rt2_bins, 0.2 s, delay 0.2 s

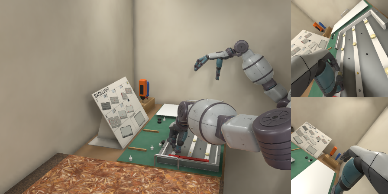R 585 -482 275, 38 3 -93, 92 8 38, 119, tips 21 -14 152, 30 130 154, 6 130 155. L 663 112 27, 18 11 -98, -50 87 0, 7, tips 24 -38 134, 26 -77 136, 9 -55 81. Base. Camera 444 1195 599, 30 -91 -28, -95 -31 -1

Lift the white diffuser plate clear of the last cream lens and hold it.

0 128 128 128 128 128 128 0 128 128 128 128 128 128 128 128 128 128 128 137 128 128 128 237 128 128 128 128 128 127 128 128 131 128 128 128
